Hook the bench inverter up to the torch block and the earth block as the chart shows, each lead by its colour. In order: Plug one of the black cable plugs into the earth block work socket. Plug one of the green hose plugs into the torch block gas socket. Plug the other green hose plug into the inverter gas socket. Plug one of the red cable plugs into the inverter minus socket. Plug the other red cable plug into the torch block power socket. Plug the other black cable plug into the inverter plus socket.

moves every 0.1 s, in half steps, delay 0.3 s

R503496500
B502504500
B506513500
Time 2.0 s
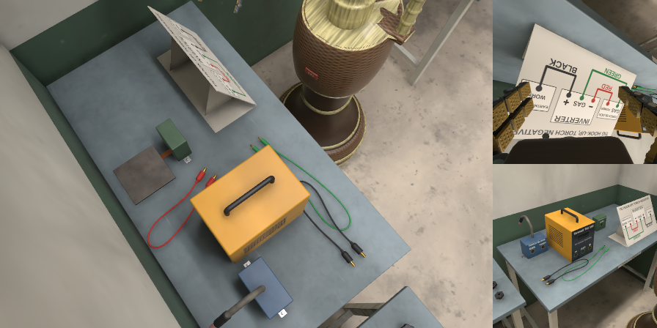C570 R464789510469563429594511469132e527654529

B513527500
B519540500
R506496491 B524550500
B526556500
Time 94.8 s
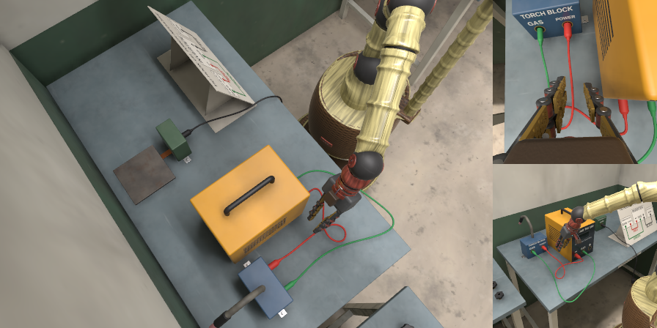C570 R544792312467588467445510583029e594692426

R474506618506502491500
R464502615507502492500
R458498614507502492500
R453496613507502492500
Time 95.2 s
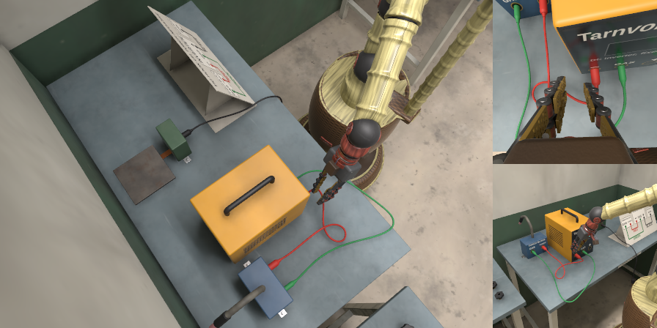C570 R545794337472591469446512583029e601690448

R450494613508502494500
R450492613509502496500
R450490613511502494500
R453490613511504494500
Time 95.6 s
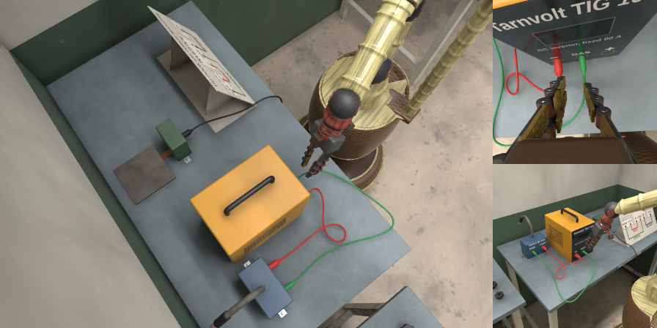C570 R539794357477593471447513584029e607690457

R454494615511504494500
R457498615512504496500
R461502617512502496500
R464506618512502496500
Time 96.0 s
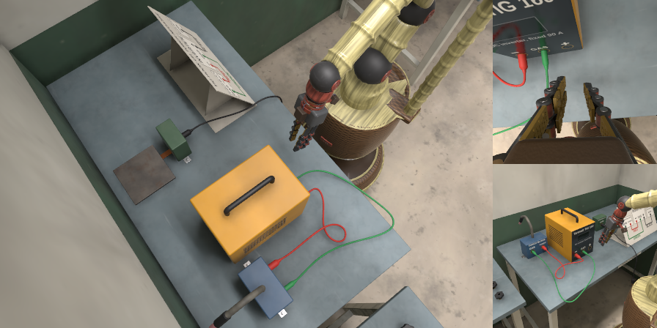C570 R530792379481595476449511585029e615691461

R466514618514504495500
R468520617514504495500
R471528617514504495500
R472532616512504496500
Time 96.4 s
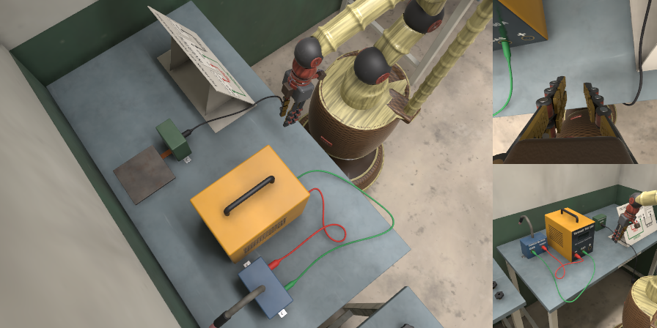C570 R523793401484597482450508586029e622691458

R475542609512504496500
R478550597510504497500
R485552566509502498500
R493544538507502500500
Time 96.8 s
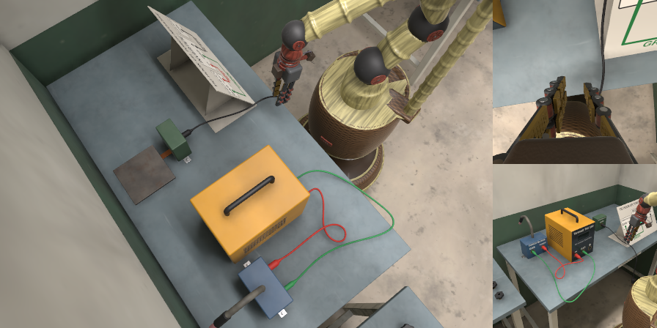C570 R518799424488599488452504588029e621691451

R499526516
hold
hold
hold
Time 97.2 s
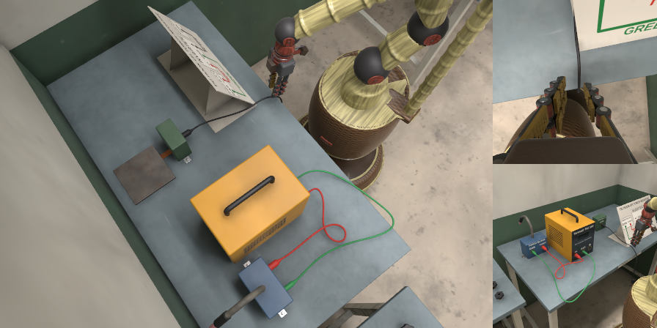C570 R515809435490599493453502588029e615691447

R494504505503500500500
R488512507503502500500
R488526507
R494534505
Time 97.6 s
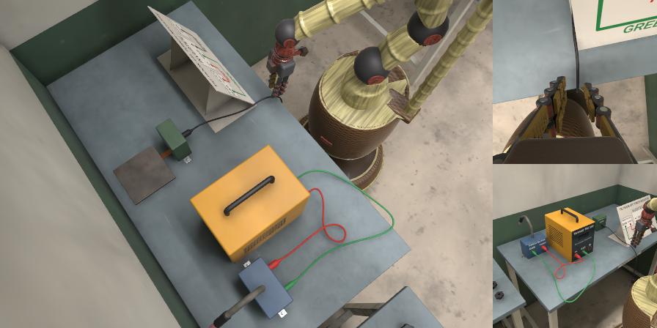C570 R515809435489599494453500589029e613691447

R500538503
R501538502
R502538503
R501534502501500502500
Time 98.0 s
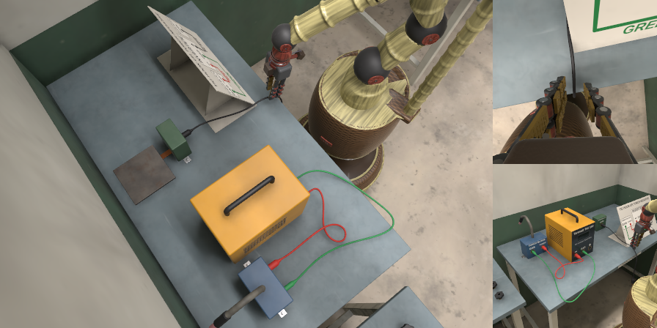C570 R513815436490599495454500589029e609691447

R501524502
R501516502
R501506502
hold
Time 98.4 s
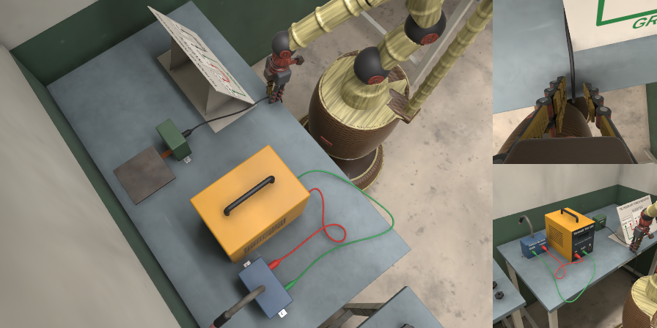C570 R513823436489599495454499589029e604691447

hold
R501498502500500500471
hold
hold
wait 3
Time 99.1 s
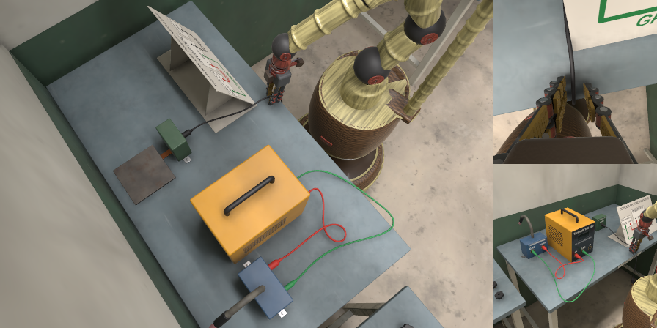C570 R513825436489599495454499589029e603692446

hold
hold
hold
hold
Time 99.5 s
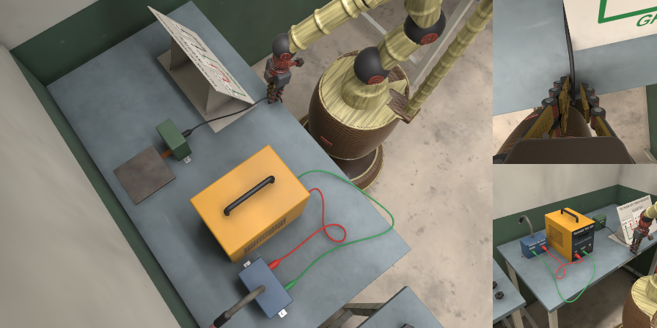C570 R513825436489599495454499589010e603692446

hold
hold
hold
hold
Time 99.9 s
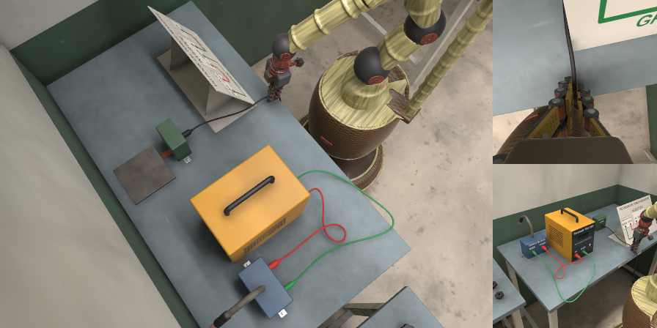C570 R513825436489599495454499589005e603692446

R499484496
R499468488
R498450481498500501500
R498442477
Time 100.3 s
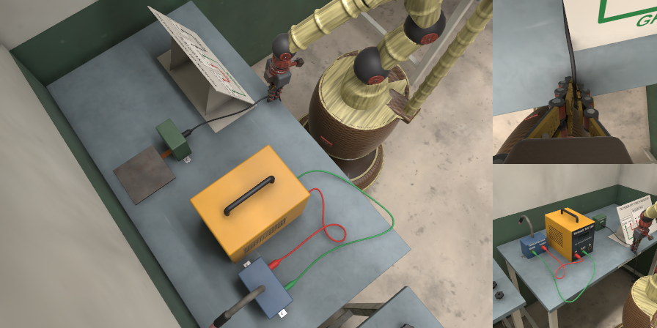C570 R513825436489599495454499589004e603692446

R496432471
R492426466498500501500
R488422464497500502500
R485422464
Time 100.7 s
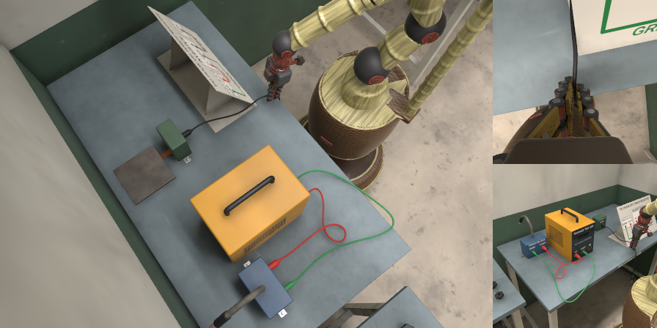C570 R512817433488599495454499589004e608691447

R484422462496500501500
R481424462497500502500
R477426460497500502500
R474428459497500502500
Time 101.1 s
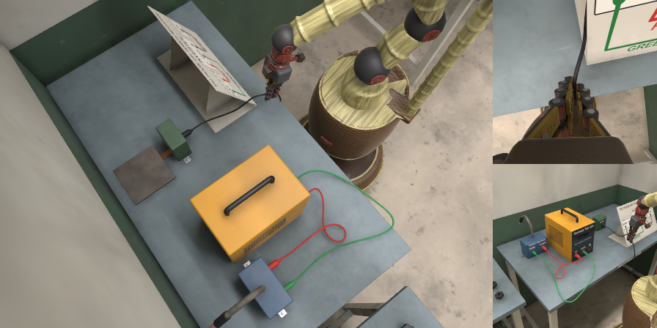C570 R510800425487599494455499589004e612689449

R471430459495500504500
R470430457496500505500
R467434457496500505500
R462436456496500505500
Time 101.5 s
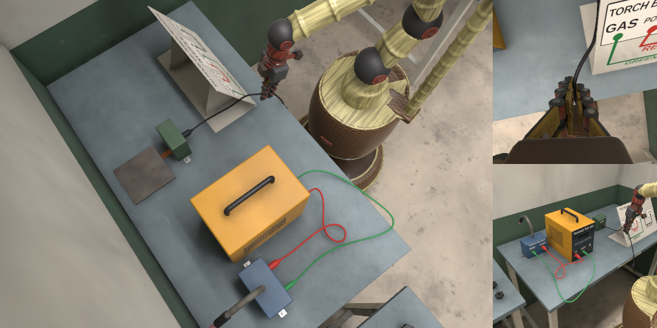C570 R505787417485599493455499589004e612688449

R456440455495502506500
R453442455495502506500
R451446455495502506500
R448450454495500506500
